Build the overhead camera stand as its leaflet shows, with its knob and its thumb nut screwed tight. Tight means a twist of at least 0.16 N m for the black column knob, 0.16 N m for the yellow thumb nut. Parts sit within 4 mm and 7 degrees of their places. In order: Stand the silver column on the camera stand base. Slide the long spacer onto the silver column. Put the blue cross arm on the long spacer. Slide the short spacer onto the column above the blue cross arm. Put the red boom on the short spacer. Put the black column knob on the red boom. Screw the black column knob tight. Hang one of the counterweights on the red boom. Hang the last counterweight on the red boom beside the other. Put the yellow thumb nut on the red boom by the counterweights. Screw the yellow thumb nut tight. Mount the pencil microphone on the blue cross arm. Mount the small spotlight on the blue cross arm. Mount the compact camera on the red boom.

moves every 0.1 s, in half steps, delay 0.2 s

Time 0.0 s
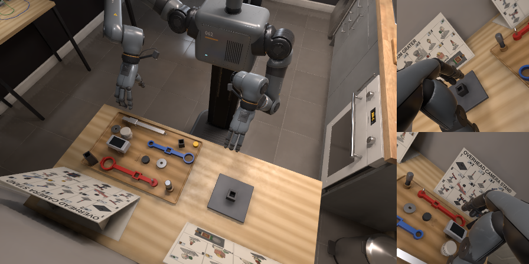C560 R435669390500600500462500408096t517487622i529606624m506607625r482607621e421605498 L536687354500600500539500592096t517513622i529394623m506393625r482393621e589708411

hold
R500496500 L500496500
R500486500e500486500 L500486500e500486500
R500472500e500470500 L500472500e501470503
R500458500e500458500 L500460500e500460500
R502450501e503454502 L502450501e495456493
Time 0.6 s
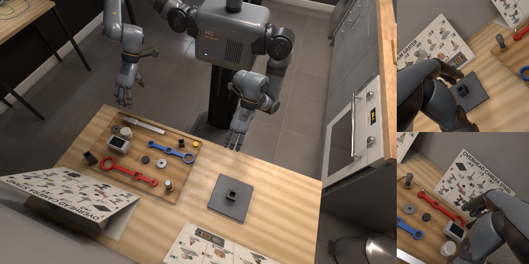C560 R435664390500600500462500408096t517487622i529606624m506607625r482607621e421602498 L536682354500600500539500592096t517513622i529394623m506393625r482393621e589705411

R502450501e503454502 L502450501e495456493
R500458500e502458501 L500456500e498458499
R500456500e500458500 L498458499e498458499
R500458500e500458500 L500458500e500458500
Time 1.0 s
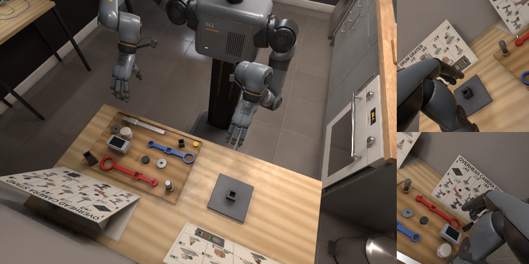C560 R435655390500600500462500408096t517487622i529606624m506607625r482607621e421592498 L536673354500600500539500592096t517513622i529394623m506393625r482393621e588696410

R500460500e500458500 L500460500e502458501
R500458500e500458500 L500458500e500458500
R500456500e500458500 L500458500e500458500
R500458500e500458500 L500458500e500458500
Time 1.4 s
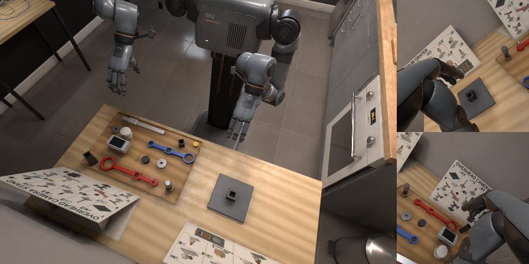C560 R435646390500600500462500408096t517487622i529606624m506607625r482607621e421583498 L536664354500600500539500592096t517513622i529394623m506393625r482393621e588687410

R502460501e500460500 L500460500e502460501
R500462500e498462499 L500462500e502460504
R500472500e495466497 L502472501e509462512
R500486500e497480498 L502486501e507478511
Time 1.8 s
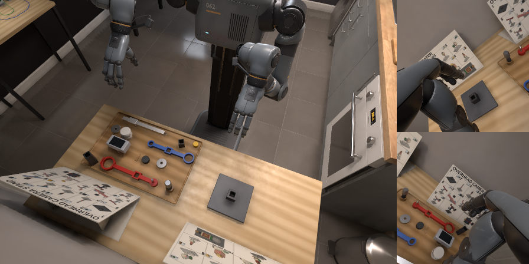C560 R435636390500600500462500408096t517487622i529606623m506607625r482607621e421574498 L536654354500600500539500592096t517513622i529394623m506393625r482393621e588678410

Re500494500
R500500500
L498498499
hold
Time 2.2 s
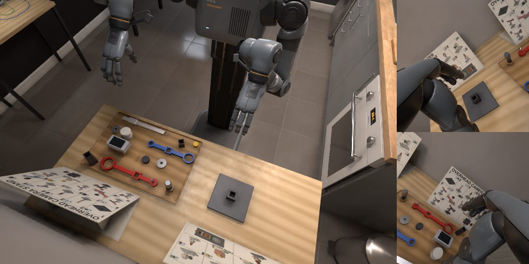C560 R435635390500600500462500408096t517487622i529606623m506607625r482607621e421571498 L536653354500600500539500592096t517513622i529394623m506393625r482393621e589675411

hold
B500500506
B500500519
B500500537
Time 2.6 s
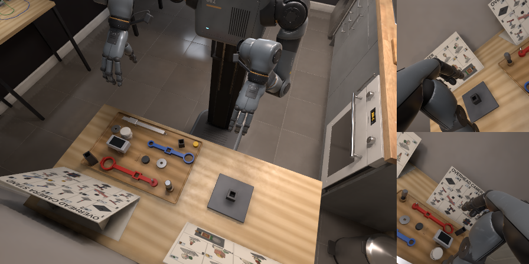C560 R435635390500600500462500408096t517487622i529606623m506607625r482607621e421571497 L536653354500600500539500592096t517513622i529394623m506393625r482393621e589675411

R504500498 L504500498 B500500552
B500500562
R505498496 L505500499 B500500567
R503498499 L503500502 B500500568
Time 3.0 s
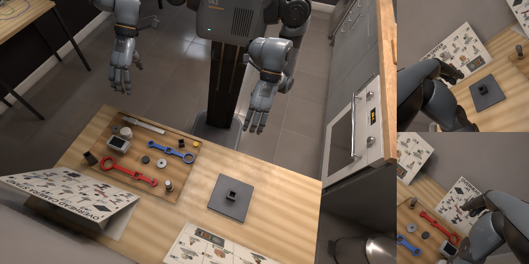C560 R451635373500600500478500402096t517487622i529606623m506607625r482607621e418571480 L556653355500600500523500597096t517513622i529394623m506393625r482393621e597675419

B500500564
B500500556
B500500544
L498500499 B500500528
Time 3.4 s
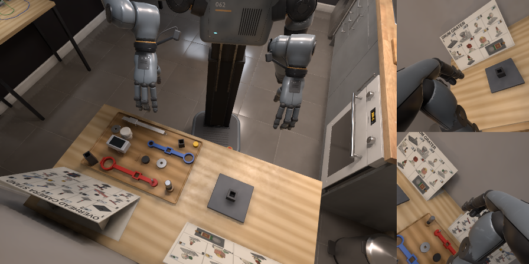C560 R471635359500600500496500400096t517487622i529606623m506607625r482607621e419572456 L578653360500600500504500600096t517513622i529394623m506393625r482393621e606675431

R497500501 B501500510
R495500501 L496498500 B510500494
B524500482
B535499475
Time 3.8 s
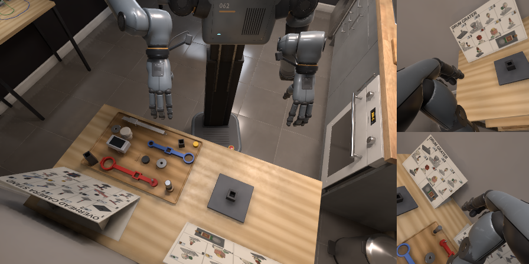C560 R474635356500600500499500400096t517487622i529606623m506607625r482607621e420572449 L581653361500600500501500600096t517513622i529394623m506393625r482393621e608675433

R497506485 L497506485 B537499474
R498506487 B528499482
B513500493
R503492518
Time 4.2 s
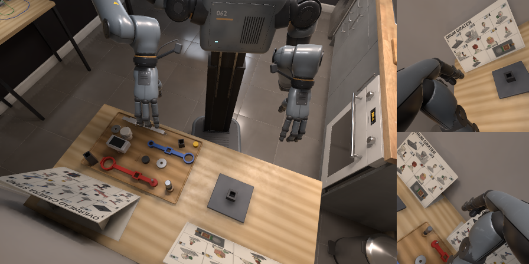C560 R464636344500600501492501400096t517487622i529606623m506607625r482607621e418571444 L572654341500600501509499600096t517513622i529394623m506393625r482393621e604675414

hold
hold
hold
hold
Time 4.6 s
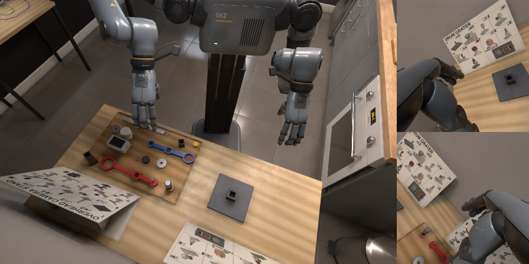C560 R465634348500600500492500400096t517487622i529606623m506607625r482607621e418571444 L572652345500600500509500600096t517513622i529394623m506393625r482393621e604675413

hold
hold
hold
hold
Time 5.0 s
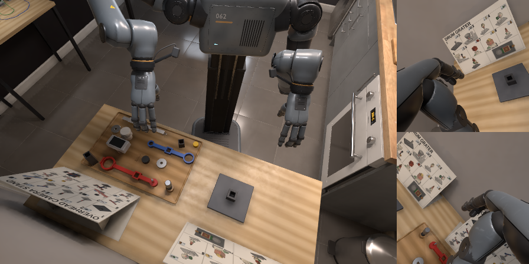C560 R465636344500600501492501400096t517487622i529606623m506607625r482607621e418571443 L572653342500600501508499600096t517513622i529394623m506393625r482393621e604675413

hold
Rr500498500
Rr502475501
Rr505446485
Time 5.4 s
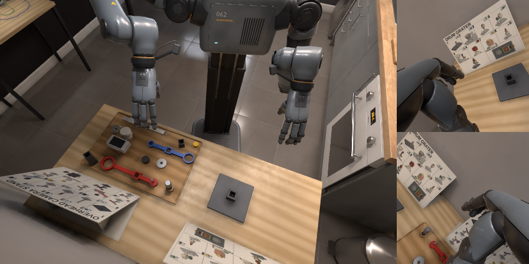C560 R465635346500600500492500400096t517487622i529606623m506607625r482606621e418571444 L572653343500600500509500600096t517513622i529394623m506393625r482393621e604675413

Rr504442459
Rr502463447
Rr500487466
hold
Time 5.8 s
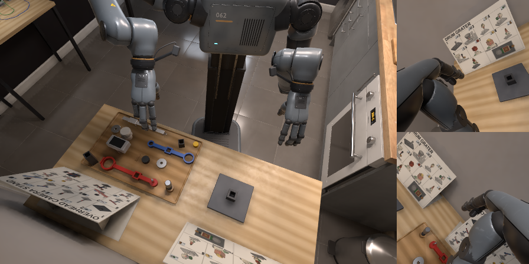C560 R465635346500600500492500400096t517487622i529606623m506607625r487542583e418571444 L572653343500600500509500600096t517513622i529394623m506393625r482393621e604675413

Rr500500495
hold
R503498502499502497500
R512498503501504491500
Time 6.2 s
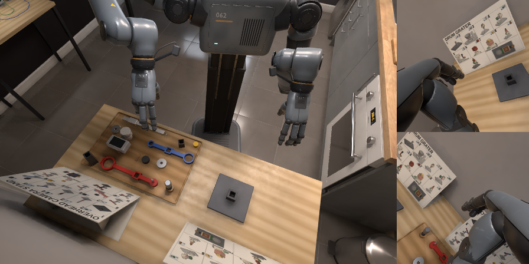C560 R465635346500600500492500400096t517487622i529606623m506607625r487540567e418571444 L572653343500600500509500600096t517513622i529394623m506393625r482393621e604675413

R521496503502508485500
R530494504502512476500e503494502
R542490503503518467500e509484505
R553484505502524460500e507488504
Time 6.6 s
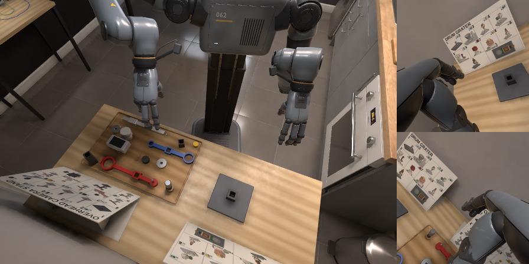C560 R470634346511599501486502401096t517487622i529606623m506607625r487540567e418571444 L572653343500600500509500600096t517513622i529394623m506393625r482393621e604675413

R560478507505528452500e505492503
R564472505509532445500e505490503
R566466501513538438500e506490501
R566458497515544430500e505490503
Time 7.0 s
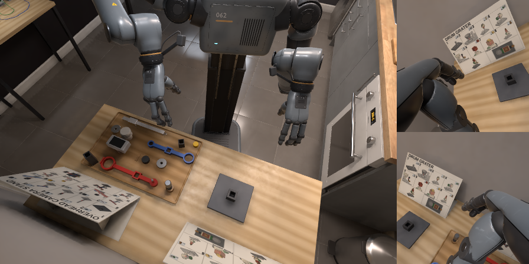C560 R485628348550587499466518408096t517487622i529606623m506607625r487540567e420568444 L572653343500600500509500600096t517513622i529394623m506393625r482393621e604675413

R564450493518550425500e507490504
R559442490524554422500e507490504
R548438484530560416500e509488505
R537436475533564411500e509488505
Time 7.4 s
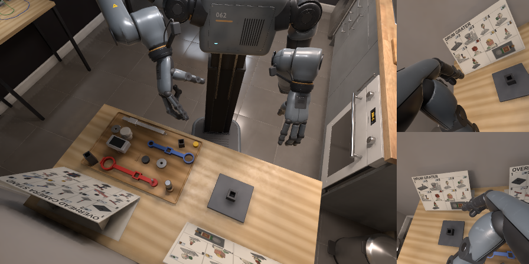C560 R500615346586548482455555430096t517487622i529606623m506607625r487540567e422566445 L572653343500600500509500600096t517513622i529394623m506393625r482393621e604675413

R522434469538568406500e509488505
R506438462543572405500
R490444457548574401500
R475452455550578397500
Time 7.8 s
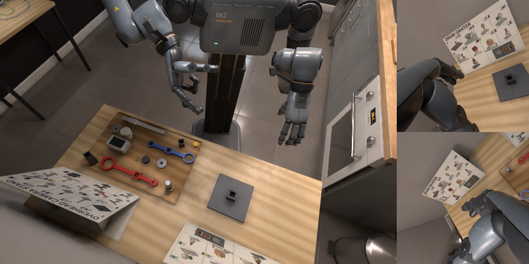C560 R504601338585503448477592467096t517487622i529606623m506607625r487540567e424562446 L572653343500600500509500600096t517513622i529394623m506393625r482393621e604675413

R462460457550578397500
R450472462551578396500
R441486466548578396500
R437498473547578398500
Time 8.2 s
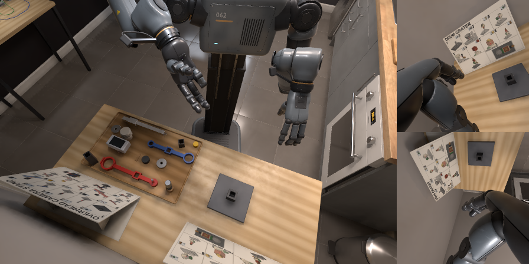C560 R493591326524486404553585501096t517487622i529606623m506607625r487540567e426559447 L572653343500600500509500600096t517513622i529394623m506393625r482393621e604675413

R437510482545576401500
R441520491543574405500e509490508
R444528500543572409500e508494507
R449536508541572413500e509492505
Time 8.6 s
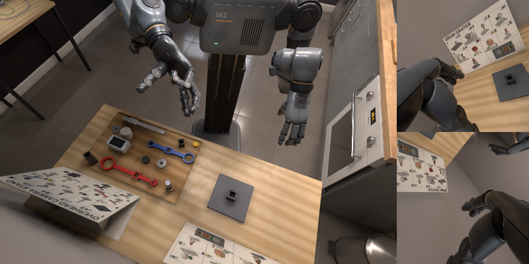C560 R479595322474518405591538483096t517487622i529606623m506607625r487540567e429557448 L572653343500600500509500600096t517513622i529394623m506393625r482393621e604675413

R456542516537570420500e509492505
R464544523534568425500e509492505
R471546527533566431500e509492505
R478546531532564437500e510492503
